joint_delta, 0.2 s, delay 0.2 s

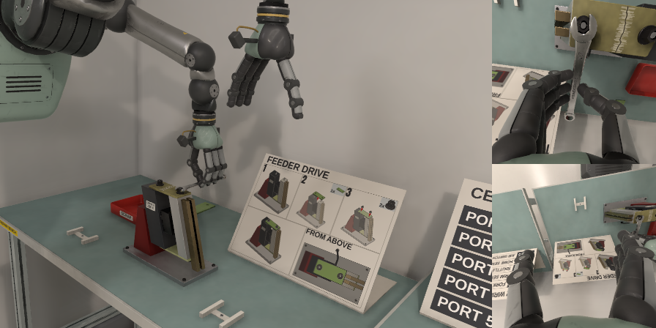R joints -12 127 23 124 -74 33 51, 406 -373 471, 0 0 -100, 0 100 0, 126, tips 0 -75 145, 23 74 147, 0 74 147, -23 74 147. L joints 95 -4 -112 80 -66 9 91, 504 -89 224, 1 -5 -100, -11 99 -5, 8, tips 0 14 145, 23 -10 146, 0 -12 146, -23 -13 146. Torso joints 856. Base. Camera -239 -937 598, 70 66 -28, 70 -71 6

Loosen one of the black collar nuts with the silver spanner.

R501500500501500500500500 L492526515528485476578492t500485494i500512495m500507497r500510496 B500500500
